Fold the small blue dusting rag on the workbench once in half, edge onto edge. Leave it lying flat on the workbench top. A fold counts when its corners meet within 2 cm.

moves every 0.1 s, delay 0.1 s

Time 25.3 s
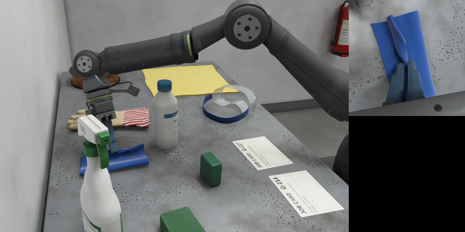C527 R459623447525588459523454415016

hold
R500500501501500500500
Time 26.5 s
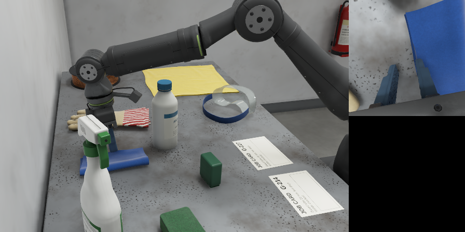C527 R456626458514599503526499403031

R500463498
R502453494
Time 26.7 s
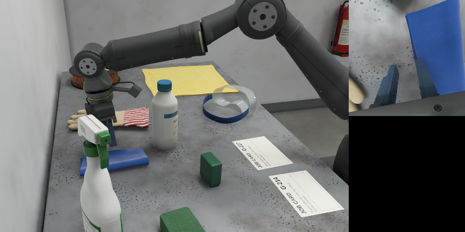C527 R456618458513599504526500403043

R503451492
R503455491
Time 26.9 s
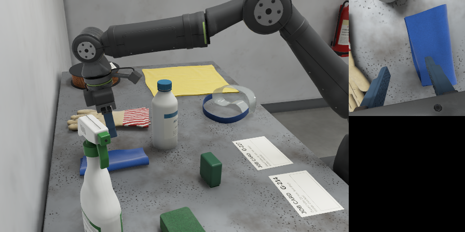C527 R456610456513599504526500403060

R501473494
R500490497
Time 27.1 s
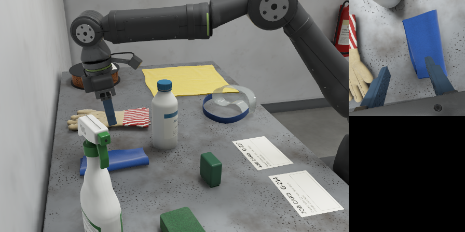C527 R457601455513599504526500403060

hold
hold
